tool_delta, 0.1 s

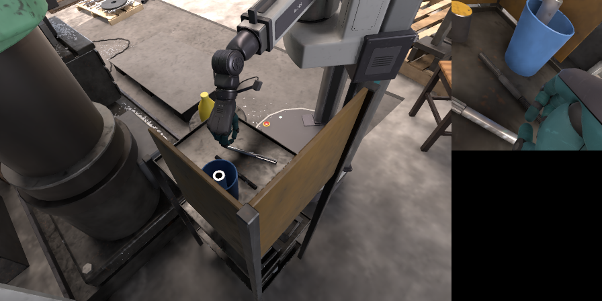R -50 594 495, 15 99 0, -47 7 -88, 0, tips 18 38 104, 19 57 103, 6 35 85, -8 32 77, -18 32 69. Camera 646, -10 79 61, 99 12 0

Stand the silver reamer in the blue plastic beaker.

R500500500500500500500t500502499i501496499m500501501r500500500l500501501
